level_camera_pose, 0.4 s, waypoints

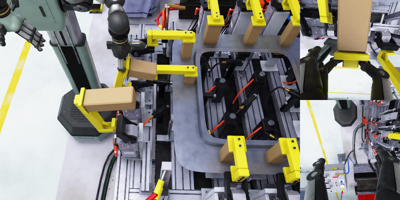R -495 726 678, 0 100 0, 100 0 -3, 126, tips 0 -75 145, 23 74 147, 0 74 147, -23 74 147. L -116 846 668, -3 100 1, -4 0 -100, 31, tips 0 27 145, 23 -79 145, 0 -22 146, -23 -79 145. Camera 2180, 0 86 50, 100 0 0
R376682419500600500600500497126t500500500i500500500m500500500r500500500 L471712417497600501496500400031t500500500i500500500m500500500r500500500

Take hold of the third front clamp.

R377682420500600500600500497126 L479711417499600500497500400016t500466484m500546471
